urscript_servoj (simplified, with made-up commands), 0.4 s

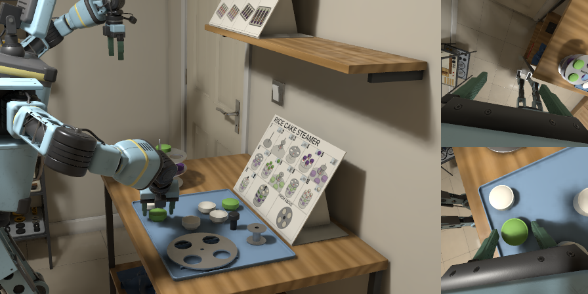R joints 100 86 -108 112 -72 50 -59, 377 -372 35, 14 48 -87, 96 -29 0, 69. L joints 135 45 -88 81 -72 115 -139, 481 309 403, 0 0 -100, 0 -100 0, 110. Torso joints 485. Base. Camera -163 -1718 725, 46 83 -32, 88 -48 2
right: servoj([1.7502, 1.4942, -1.8917, 1.9618, -1.2646, 0.8692, -1.0274])
right: rq_move(95)
left: servoj([2.3499, 0.7864, -1.5376, 1.4162, -1.2511, 2.0072, -2.4334])
left: rq_move(0)
set_torso([0.485])
set_base([0.000, 0.000, 0.0000])

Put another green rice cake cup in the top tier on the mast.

right: servoj([1.7501, 1.4936, -1.8919, 1.9609, -1.2641, 0.8692, -1.0279])
right: rq_move(140)
